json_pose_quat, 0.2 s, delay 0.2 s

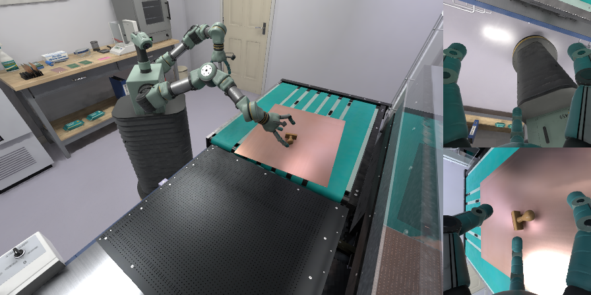R 714 -483 123, 81 11 -57, -57 -2 -82, 92, tips 0 -47 147, 70 41 147, -29 17 147. L 453 -13 236, 0 0 -100, 0 -100 0, 142, tips 0 82 147, 71 -41 147, -71 -41 147. Camera 291 -1271 717, 10 76 -64, 99 -14 -1
{"right": {"position": [0.714, -0.483, 0.123], "rotation": [0.357, -0.650, 0.603, -0.294], "gripper": 0.092, "thumb": [0.000, -0.047, 0.147], "index": [0.070, 0.041, 0.147], "middle": [-0.029, 0.017, 0.147]}, "left": {"position": [0.453, -0.013, 0.236], "rotation": [0.001, -1.000, -0.001, 0.001], "gripper": 0.142, "thumb": [0.000, 0.082, 0.147], "index": [0.071, -0.041, 0.147], "middle": [-0.071, -0.041, 0.147]}}

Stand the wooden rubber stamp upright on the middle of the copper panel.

{"right": {"position": [0.730, -0.466, 0.095], "rotation": [0.367, -0.705, 0.537, -0.282], "gripper": 0.078, "thumb": [0.000, -0.037, 0.146], "index": [0.062, 0.035, 0.149], "middle": [-0.023, 0.014, 0.145]}, "left": {"position": [0.453, -0.014, 0.235]}}
